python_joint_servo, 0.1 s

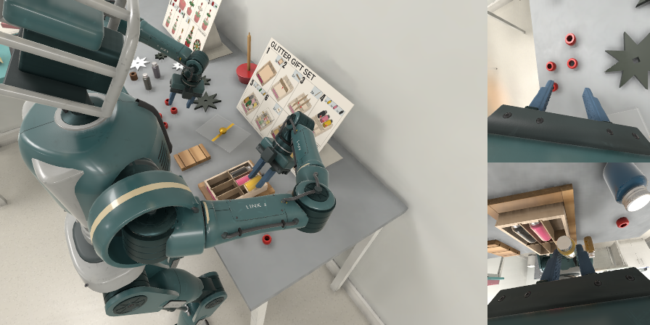R joints 77 17 -94 75 -65 101 -125, 374 -60 93, -66 0 -75, 6 -100 -5, 29. L joints 102 67 -126 115 -96 92 -63, 319 386 86, -30 32 -90, 87 -29 -40, 56. Torso joints 403. Base. Camera 55 -528 868, 32 54 -78, 86 -51 0
right.servo_j([1.339, 0.302, -1.635, 1.309, -1.139, 1.771, -2.180])
right.gripper.move(0.029)
left.servo_j([1.787, 1.173, -2.193, 2.012, -1.670, 1.613, -1.107])
left.gripper.move(0.056)
torso.move(0.403)
base.move(0.000, 0.000, 0.000)

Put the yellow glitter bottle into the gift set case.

right.servo_j([1.317, 0.227, -1.640, 1.187, -1.083, 1.827, -2.161])
right.gripper.move(0.024)
left.servo_j([1.753, 1.268, -2.148, 2.028, -1.798, 1.683, -1.039])
torso.move(0.401)
